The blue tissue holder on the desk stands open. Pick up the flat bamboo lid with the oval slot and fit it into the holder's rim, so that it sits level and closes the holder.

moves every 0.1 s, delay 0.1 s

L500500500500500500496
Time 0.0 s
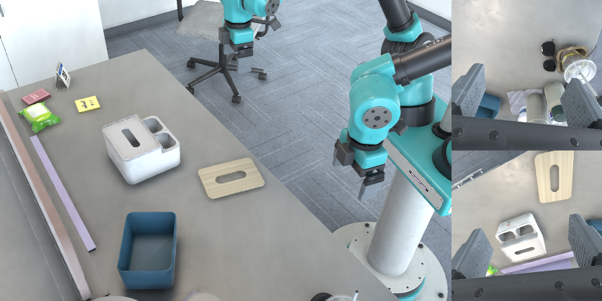C542 R512666525499600500534500406094 L571675422500600500532500405094

hold
L499501501500501500494
L498502503500502501500
L497504505500502501500
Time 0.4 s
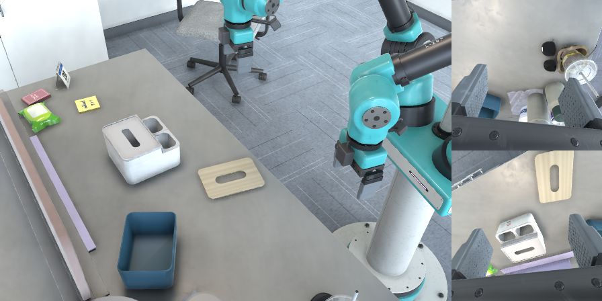C542 R512666525499600500534500406094 L571676423499600500530501405088

L497505506499503501500
L495506508499504502495
L494507509499505502500
L493508510500506502500
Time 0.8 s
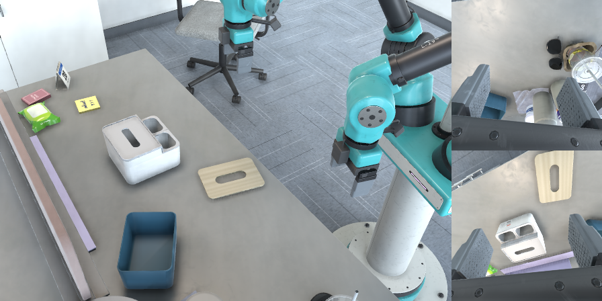C542 R512666525499600500534500406094 L568679426497600499524500403083

L492509512500507503500
L492510514499508504495
L491511515499508504500
L490512516500508504500
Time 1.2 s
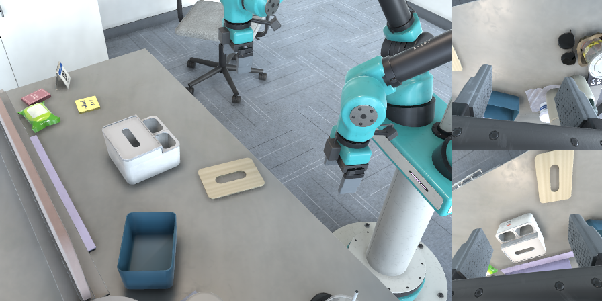C542 R512666525499600500534500406094 L564683433491600499512500401078

L489513517500509504500
L489513517500510504495
L489514518500511504500
L488515520500511505500
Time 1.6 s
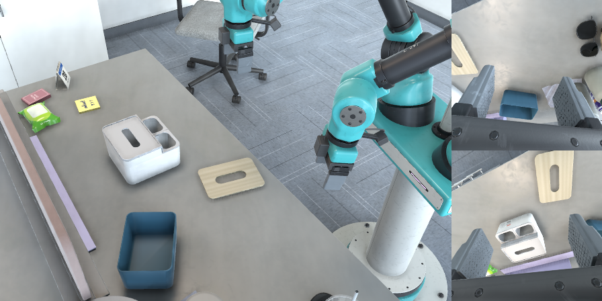C542 R512666525499600500534500406094 L560689439486599500499500400073

L487516521500511505500
L487516521500511505496
L487516522501512505500
L487516523501512505497
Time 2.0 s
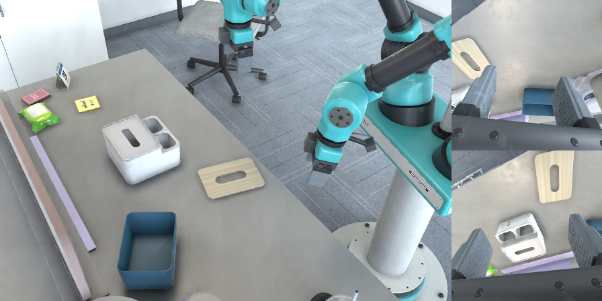C542 R512666525499600500534500406094 L555696449479598504482500402069

L487517523501512505500
L486517523502513506500
L486517523502513506500
L486516524502513505497
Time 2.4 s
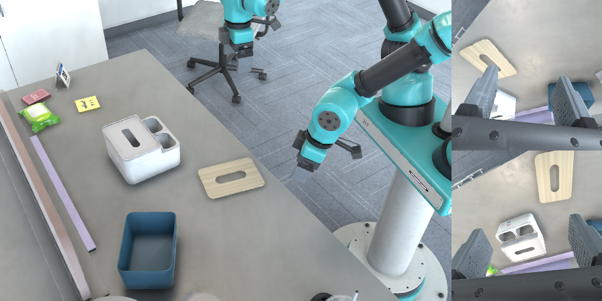C542 R512666525499600500534500406094 L549703459473596510463500407066

L486517524503513505500
L486517524503512505500
L486517524503512505500
L486517524503513505500
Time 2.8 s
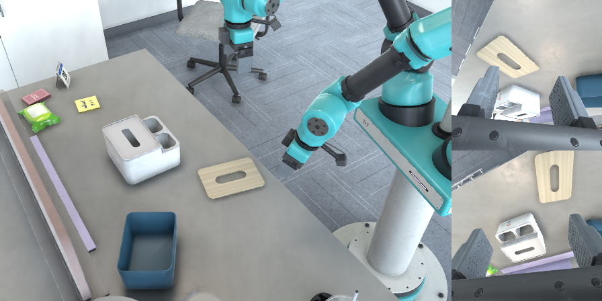C542 R512666525499600500534500406094 L542711470469593520446500416063

L486517524503513505500
L487517524503512504500
L488516523503512504500
L488516523504512504500
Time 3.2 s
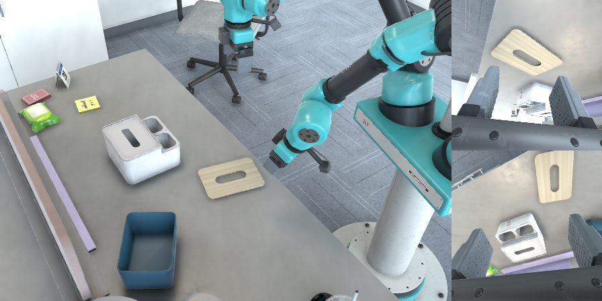C542 R512666525499600500534500406094 L537718480468590530431499427063

L488516522504512503500
L488515521503512503500
L489514521503511503500
L489513521504511503500
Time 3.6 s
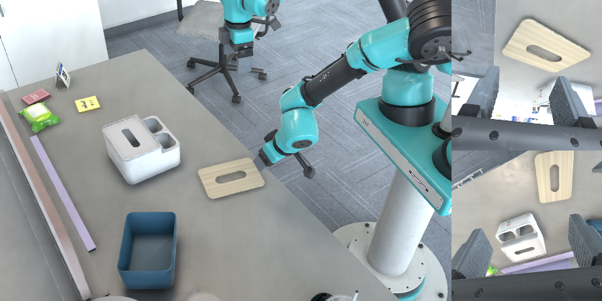C542 R512666525499600500534500406094 L532725490469586540420499440063

L490512519504510502500
L491512517504510502500
L492512517503509502500
L492511515503508502500
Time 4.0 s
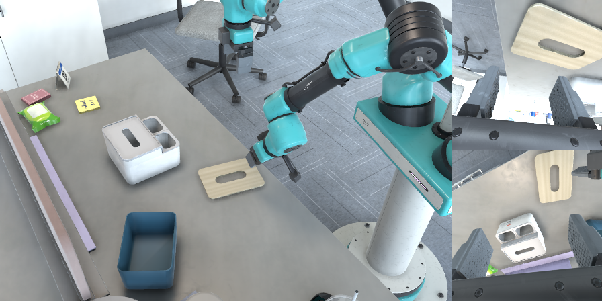C542 R512666525499600500534500406094 L527731499474583550411499454063

L492510514503508502500
L493509512503507501500
L494508511503506501500
L496508510502505501500
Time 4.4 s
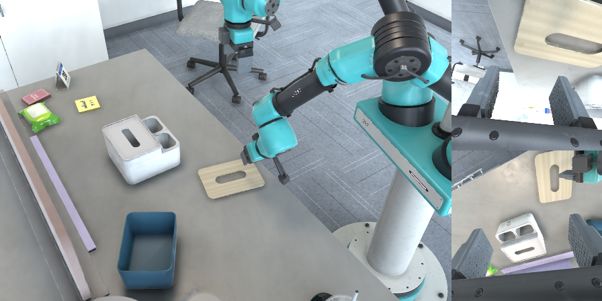C542 R512666525499600500534500406094 L524734504477580555407499462063

L496506508502504501500
L496504507502504500500
L497503505501503500500
L499502503
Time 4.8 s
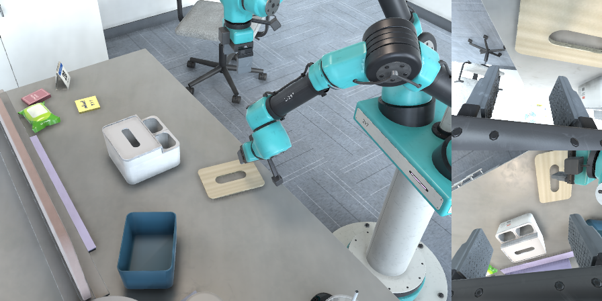C542 R512666525499600500534500406094 L523737507480579558405500468063

L499501501
hold
hold
L500501500
L500503501
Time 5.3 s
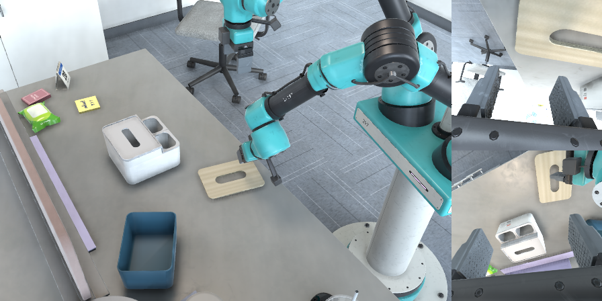C542 R512666525499600500534500406094 L523737507480579558405500468063

L500505501
L500509501
L500512500
L499514501
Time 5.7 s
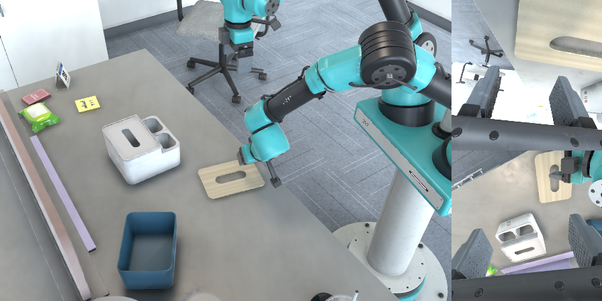C542 R512666525499600500534500406094 L523741508480579558405500468063

L499515501
L500516501
L500513500
L500510501
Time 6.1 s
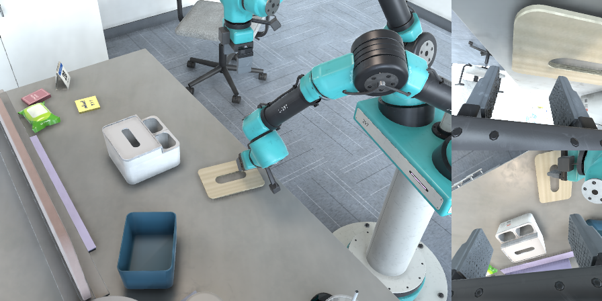C542 R512666525499600500534500406094 L523748508480579558405500468063

L499507501
hold
hold
hold
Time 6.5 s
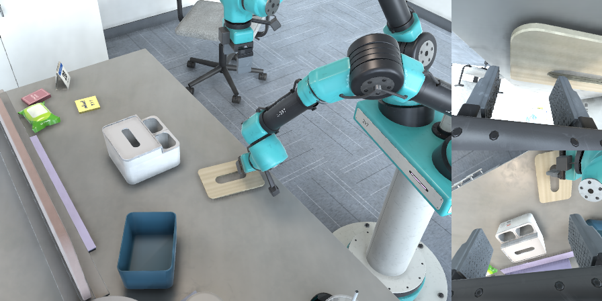C542 R512666525499600500534500406094 L522749508480579558405500468063

L500501500
L500503500
L500504500
L500504500
L500503500
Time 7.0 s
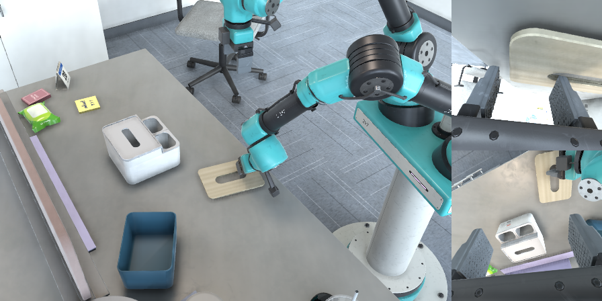C542 R512666525499600500534500406094 L522750508480579558405499468063

L500502500
hold
L500501500
L500502500
hold
L500500500
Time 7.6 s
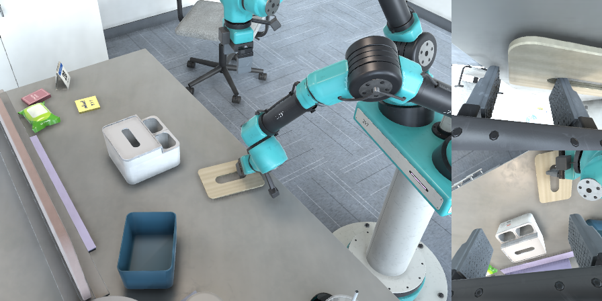C542 R512666525499600500534500406094 L522751508480579558405499468063

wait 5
L500500500500500500487
hold
L501501500
hold
L500501500500500500485
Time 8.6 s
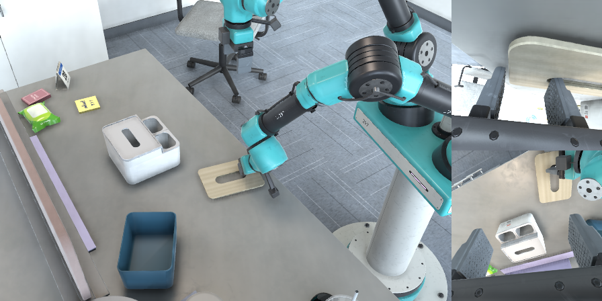C542 R512666525499600500534500406094 L522751508480579558405499468050

hold
L500501500
hold
L500501500500500500490
L500501500500500500490
L500501500500500500490
hold
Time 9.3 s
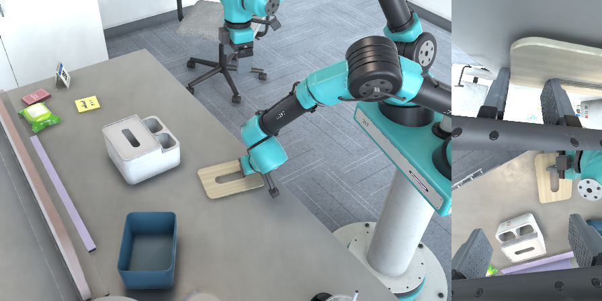C542 R512666525499600500534500406094 L522751508480579558405499468040

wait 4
L500500500
L500498500
L500496500
L500494500
L500493500
L500493500
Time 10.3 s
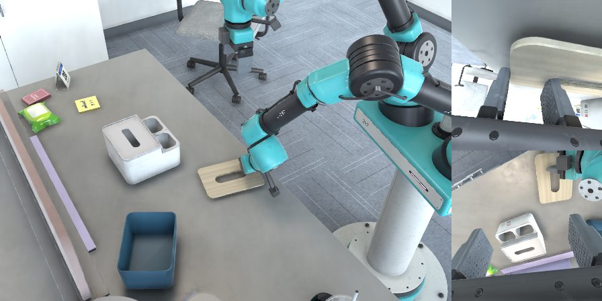C542 R512666525499600500534500406094 L522749508480579558405500468040

L500493500
L500493500
L499495500
hold
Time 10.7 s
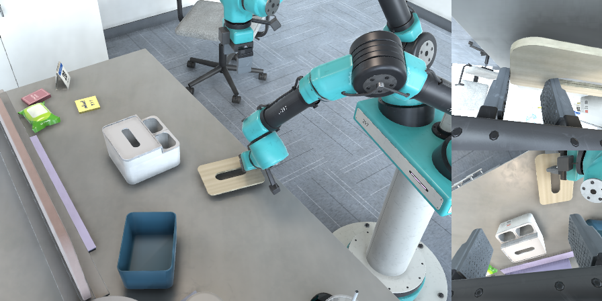C542 R512666525499600500534500406094 L522746508480579558405500468040

L500499500
hold
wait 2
L500499500
L500498500
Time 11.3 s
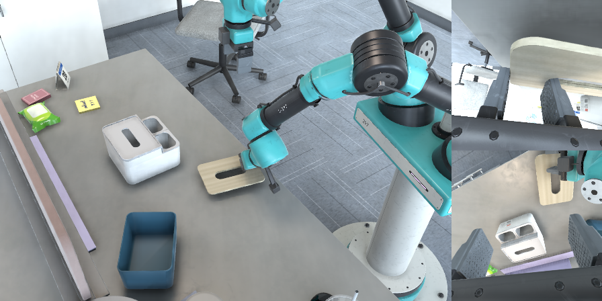C542 R512666525499600500534500406094 L522746508480579558405500468040

L500496499
L499494498
L497493498500499501500
L496492497500498501500
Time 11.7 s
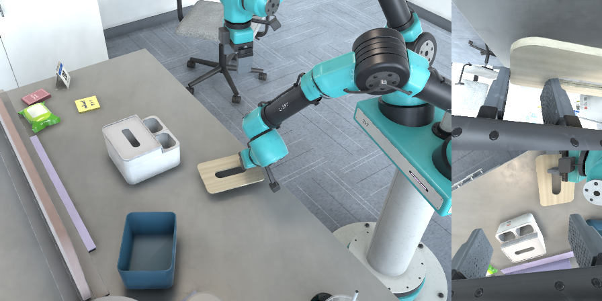C542 R512666525499600500534500406094 L522743508479579558406499467040

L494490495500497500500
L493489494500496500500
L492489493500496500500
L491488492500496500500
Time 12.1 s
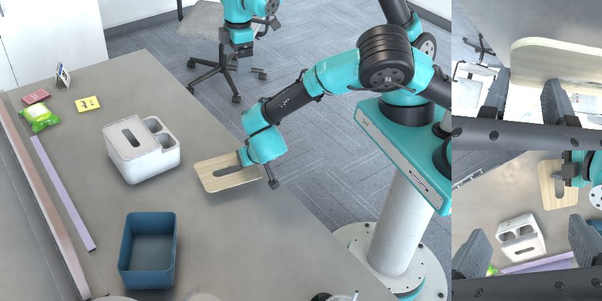C542 R512666525499600500534500406094 L519739505476579557407499462040

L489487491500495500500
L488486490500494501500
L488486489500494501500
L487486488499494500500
